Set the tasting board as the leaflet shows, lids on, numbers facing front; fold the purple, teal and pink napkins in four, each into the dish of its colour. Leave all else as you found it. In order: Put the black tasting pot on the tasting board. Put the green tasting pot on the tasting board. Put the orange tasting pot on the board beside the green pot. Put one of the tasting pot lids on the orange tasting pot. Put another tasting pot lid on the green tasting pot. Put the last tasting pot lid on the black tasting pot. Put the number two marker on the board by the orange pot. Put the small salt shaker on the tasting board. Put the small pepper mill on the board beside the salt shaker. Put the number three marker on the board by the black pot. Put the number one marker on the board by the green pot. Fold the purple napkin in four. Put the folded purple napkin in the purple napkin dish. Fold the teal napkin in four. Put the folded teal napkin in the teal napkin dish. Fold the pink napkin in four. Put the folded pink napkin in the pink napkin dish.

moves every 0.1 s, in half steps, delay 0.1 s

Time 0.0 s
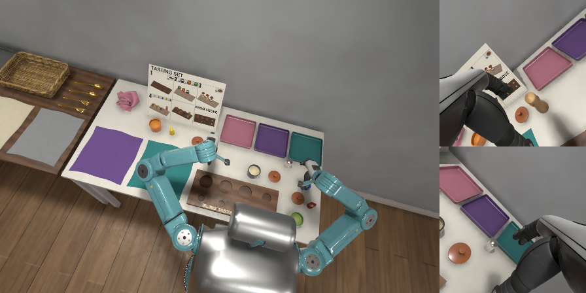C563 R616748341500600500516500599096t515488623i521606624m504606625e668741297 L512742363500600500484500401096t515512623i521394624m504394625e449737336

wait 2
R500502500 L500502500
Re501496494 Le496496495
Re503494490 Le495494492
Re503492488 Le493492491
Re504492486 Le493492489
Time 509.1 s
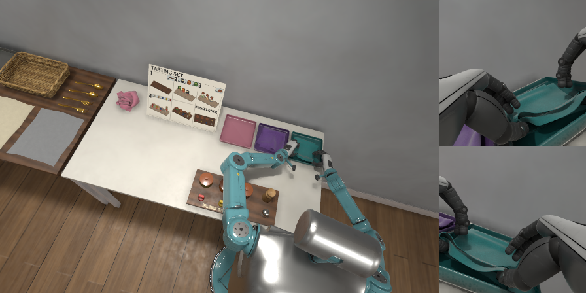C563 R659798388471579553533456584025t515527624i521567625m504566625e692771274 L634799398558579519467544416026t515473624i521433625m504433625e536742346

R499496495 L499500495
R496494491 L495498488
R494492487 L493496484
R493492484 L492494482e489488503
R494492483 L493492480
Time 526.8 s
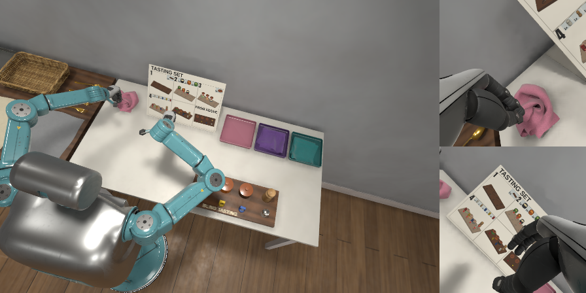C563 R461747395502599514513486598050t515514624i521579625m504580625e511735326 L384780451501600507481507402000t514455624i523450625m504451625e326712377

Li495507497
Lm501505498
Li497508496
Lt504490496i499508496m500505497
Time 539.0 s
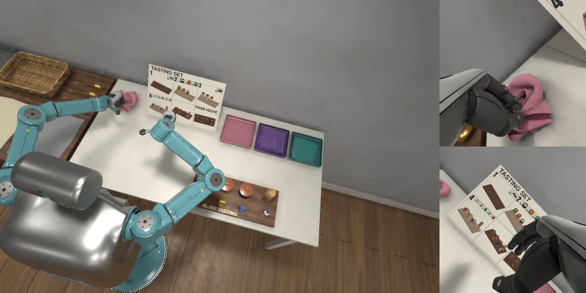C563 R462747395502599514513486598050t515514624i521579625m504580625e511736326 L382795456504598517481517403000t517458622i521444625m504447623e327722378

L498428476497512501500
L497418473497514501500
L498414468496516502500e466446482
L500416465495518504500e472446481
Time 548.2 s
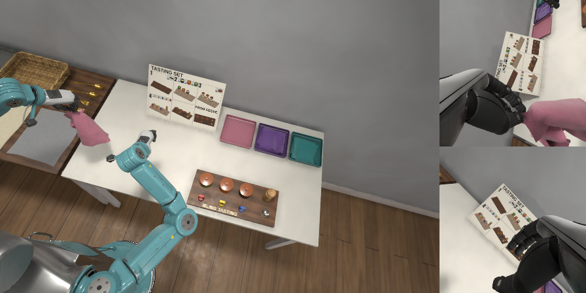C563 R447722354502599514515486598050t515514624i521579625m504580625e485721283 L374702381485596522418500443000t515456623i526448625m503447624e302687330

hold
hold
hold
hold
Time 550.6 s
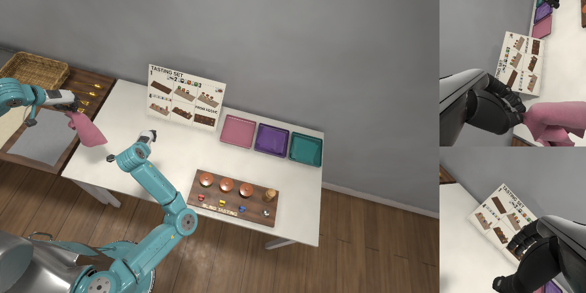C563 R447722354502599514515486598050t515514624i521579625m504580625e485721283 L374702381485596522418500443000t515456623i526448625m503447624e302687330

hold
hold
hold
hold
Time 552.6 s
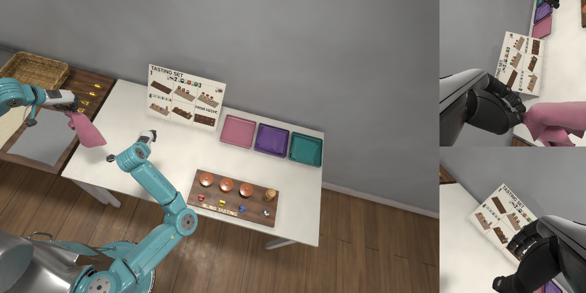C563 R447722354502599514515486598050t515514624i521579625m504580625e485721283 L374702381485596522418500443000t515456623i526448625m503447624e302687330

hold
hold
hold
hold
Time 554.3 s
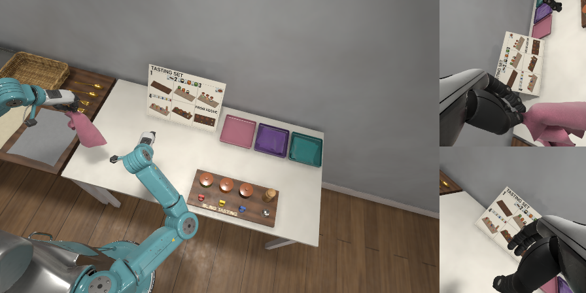C563 R445725354488598514514488598047t515516624i521578625m504578625e485726280 L374702381485596522418500443000t515456623i526448625m503447624e302687330

R487524499501492533500t500507499i500496500m500497500
R487526499501494533500t500501500i500499500m501500500
R484526500500494535500t500504500i500497500m500498500
R483526501500492535500t500498500i500499500
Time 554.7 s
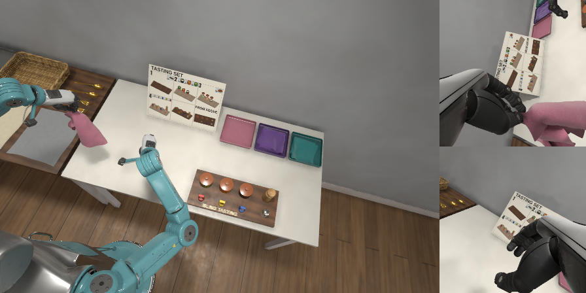C563 R441729353464592513511490599040t515521624i521575625m504576625e486734275 L374702381485596522418500443000t515456623i526448625m503447624e302687330

R481528500500492535500t500499500m500498500
R479530499500494535500m500498500
R476530497499494534500
R473532498499494534500
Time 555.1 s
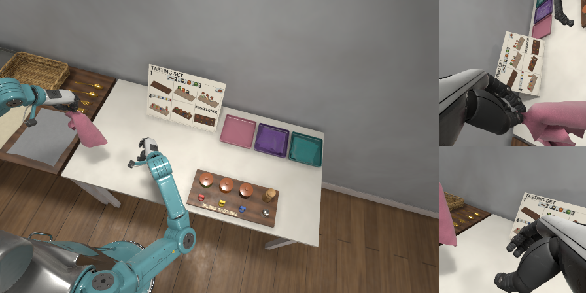C563 R436735353441580510508493599040t515520624i521574625m504575625e484742270 L374702381485596522418500443000t515456623i526448625m503447624e302687330

R472532500499494534500m500501500
R470534499499494534500t500504500i500498500m500499500
R466534499499494534500t500501500i500499500
R464536497499496534500t500503500i500498500
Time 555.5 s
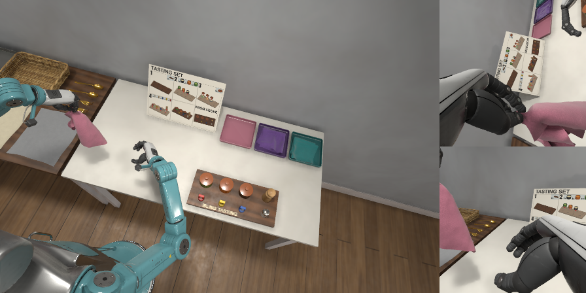C563 R429741353423563506505496600039t515520624i521574625m504574625e479750265 L374702381485596522418500443000t515456623i526448625m503447624e302687330

R463536499499496534500t500499500i500500501
R463536499499494534500i500500501
R466536499499494534500i500501500
R469532498497496528500i500500499
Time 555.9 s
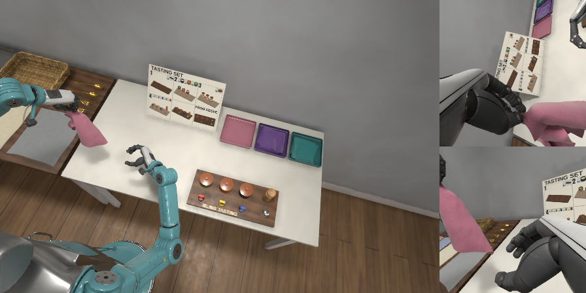C563 R421747352409542502502498600037t515521624i521573626m504573625e471758261 L374702381485596522418500443000t515456623i526448625m503447624e302687330

R473526498498496522500m500499500
R482516499498498515500
R491510499499498509500
R496504500500500504500
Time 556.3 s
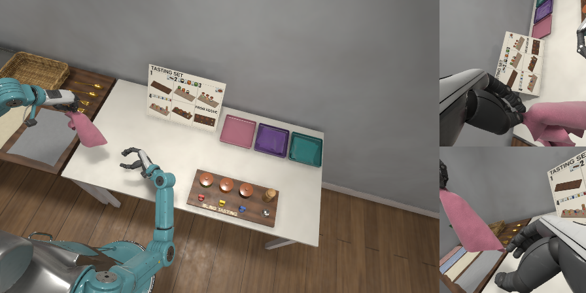C563 R415752352403526499499500600037t515521624i521573625m504572625e465762259 L373702381485596522418500443000t515456623i526448625m503447624e302687330

hold
R500500500
hold
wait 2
R497500501 L500498500500496500500
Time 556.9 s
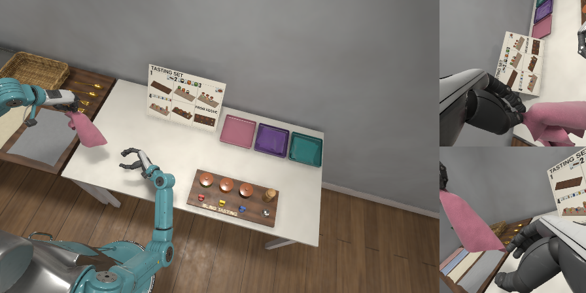C563 R415753352403524499499500600037t515521624i521573625m504572625e464763259 L374702381485596522418500443000t515456623i526448625m503447624e302687330

R497502501501502503500 L500494500500492500500
R496504502501506503500 L502490501501486498500
R496504502501508505500 L501486503503480499500
R494506503502510508500 L502480504503474499500
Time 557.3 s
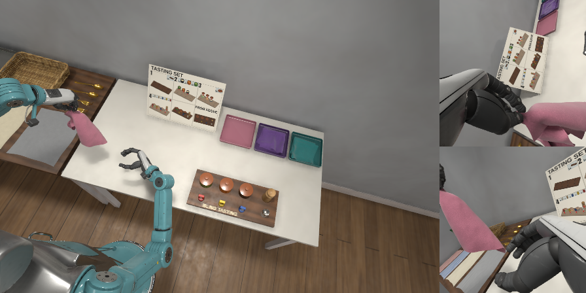C563 R414753352403523502502500600037t515521624i521573625m504572625e463764258 L374701381484597521423501437000t515456623i526448625m503447624e303686330

R491508504501512510500 L502476504503468499500
R490510506501512510500 L502474504503464499500
R490510506501512510500 L501474505503464499500
R490508506501512510500 L501476505504464498500
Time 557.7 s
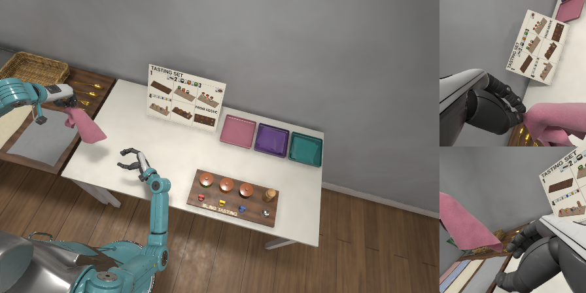C563 R412754354402515510510499600037t515521624i521573625m504572625e459766255 L374696382480596518440502420000t515456623i526448625m503447624e307682330

R491508504501512510500e489510484 L501474505504464498500
R491508504501514510500e496508484 L500474504503464499500
R491510504501514510500e494506483 L502474504503464499500
R490508506502512508500e489506487 L502476504503464499500
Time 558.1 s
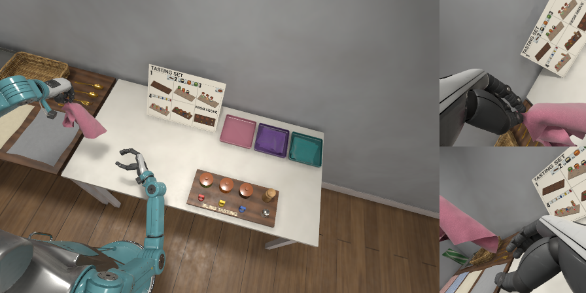C563 R410756355402508519519499598037t515521624i521573625m504572625e456768252 L374691383477596514463504407000t515456623i526448625m503447624e314677329

R490508506502512508500e489506487 L500476504503464499500
R492508505502512508500e491506488 L500478504503470499500
R494506503500510507500e496504491 L501482503503476499500
R495506501501506505500 L502488501503482499500
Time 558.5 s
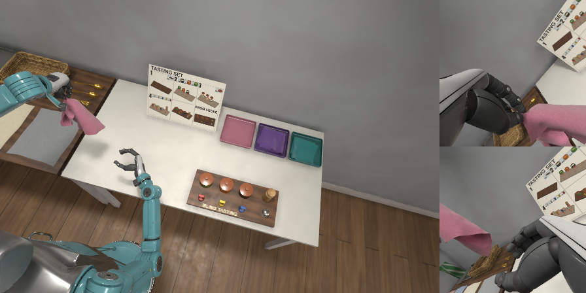C563 R409757356404502528528499596037t515521624i521573625m504572625e454770249 L374686384475596510485506401000t515456623i526448625m503447624e321672328

R497504501501504503500e506500497 L502494501502490501500
L499496502500496500500
hold
L500500500
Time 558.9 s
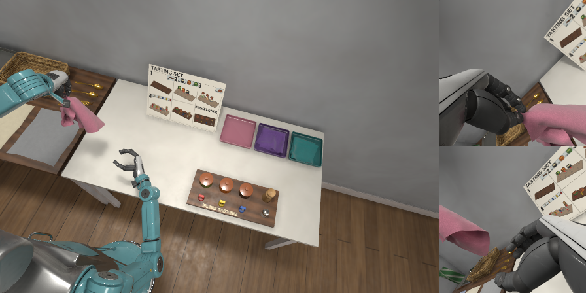C563 R408758357405500530530500595037t515521624i521573625m504572625e455770248 L374685384475596509492507401000t515456623i526448625m503447624e324671327

hold
R500500500
hold
hold
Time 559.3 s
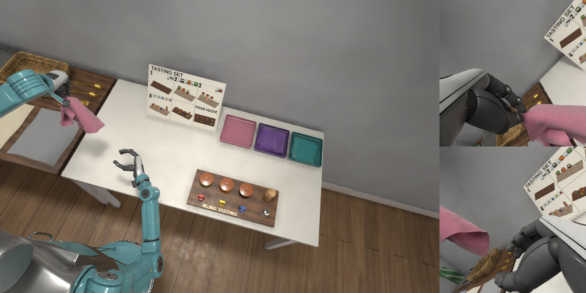C563 R408758357405500530530500595037t515521624i521573625m504572625e455770248 L374685384475596509492507401000t515456623i526448625m503447624e324671327

hold
hold
hold
R500500500500500504500 L503500499
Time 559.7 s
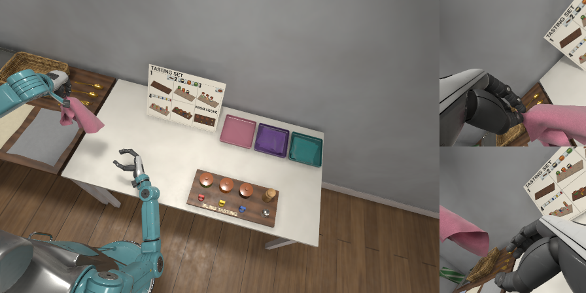C563 R408758357405500530530500595037t515521624i521573625m504572625e455770248 L374685384475596509492507401000t515456623i526448625m503447624e324671327

R502498501499498509500e508496502 L507500500
R503498502499496513500e511496504 L514500499
R505498503499496518500 L522500499
R503498502496496526500e491502504 L529500498
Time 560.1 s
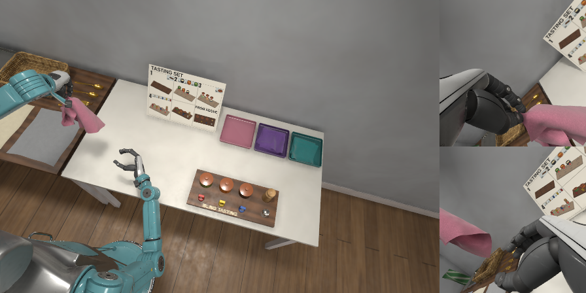C563 R409757357404493528528502596037t515521624i521573625m504572625e456769249 L376685384475596509492507401000t515456623i526448625m503447624e326670327

R505496503497494533500e487500506 L533498499
R508496502497494533500 L535498500
R507496504496494535500 L536500498
R504496505496494535500 L536500498
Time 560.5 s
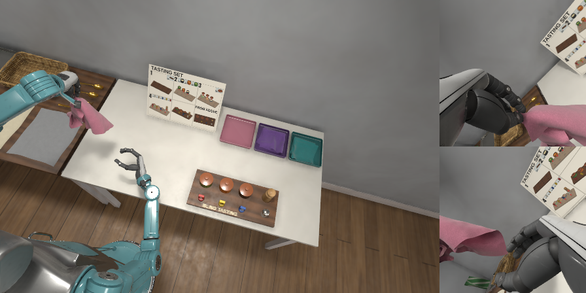C563 R410756357407473525523511597037t515521624i521573625m504572625e453770250 L383685384475596508492507401000t515456623i526448625m503447624e333669326

R504494505497494536500 L536500498
R503490506496496535500 L536500498503500499500
R502488508496496535500 L533500499
R500486512496496535500 L531500499e530492485
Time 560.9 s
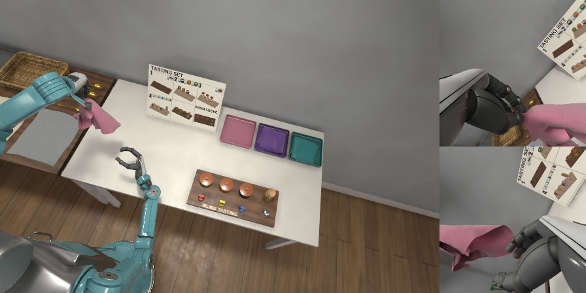C563 R411753358416450523515519597037t515521624i521573625m504572625e445770252 L391685383475596509492507401000t515456623i526448625m503447624e340669324

R501484514493498535500 L527500497e528488484
R499480518491500534500e479498511 L527500497503500499500e525490485
R498476520491500534500e486496512 L524498498e525494485
R496474523493500535500e486494515 L523500500503500499500e524494486
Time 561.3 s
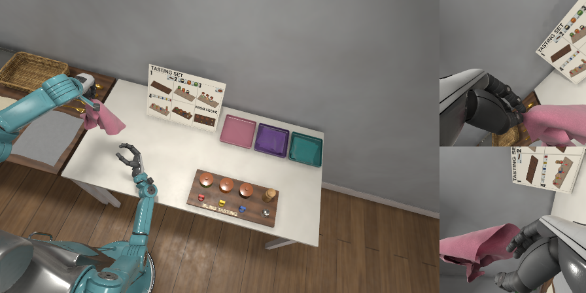C563 R412749362431432524508526596037t515521624i521573625m504572625e439770254 L397685383475596510492509401000t515456623i526448625m503447624e347667321

R493474524491500534500e484494516 L523500500504500500500e523494485
R493472524491502534500e483494513 L522500499e523496485
R493470524492502533500e483494513 L520498498503500499500e522498487
R495474520493502528500e486496512 L517500499503500499500e519500488
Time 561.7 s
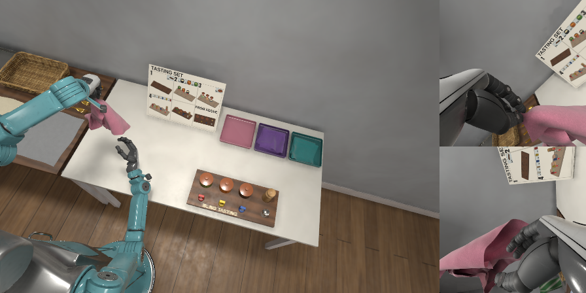C563 R411742367450418529501533594037t515521624i521573625m504572625e436769257 L401685383475596512492510401000t515456623i526448625m503447624e352666318

R495480516493500524500e489496510 L514500499503500499500
R497486512495500516500e493496508 L512500500503500499500
R498492508497500510500e497498505 L507500500
R498496503
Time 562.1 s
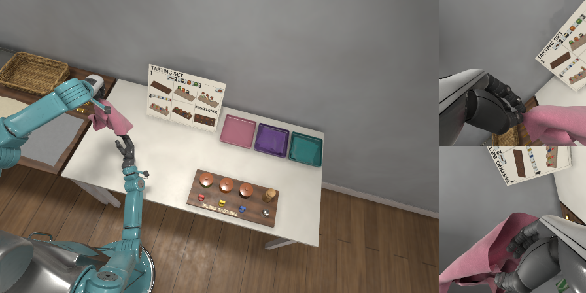C563 R411738370463413533496537593037t515521624i521573625m504572625e434768260 L404685383475596514493512401000t515456623i526448625m503447624e355666316

hold
hold
hold
hold
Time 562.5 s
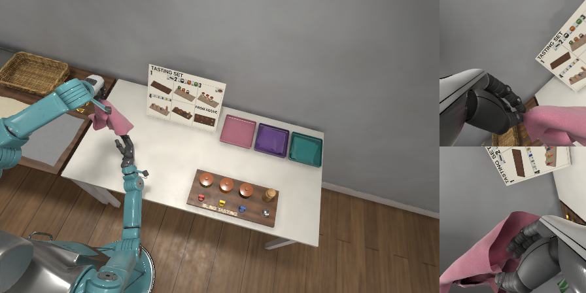C563 R411738371464413533495537593037t515521624i521573625m504572625e434768260 L404685383475596514493512401000t515456623i526448625m503447624e356666315

hold
R503502499
hold
hold
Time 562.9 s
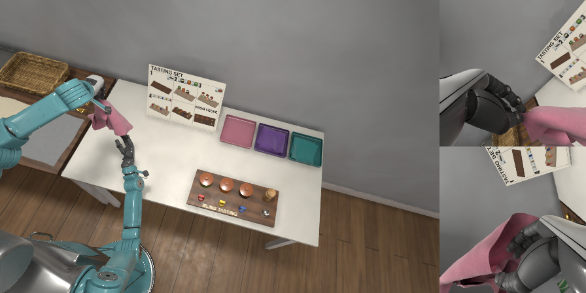C563 R411738370464413533495537593037t515521624i521573625m504572625e434768260 L404685383475596514493512401000t515456623i526448625m503447624e356666315

hold
hold
hold
hold
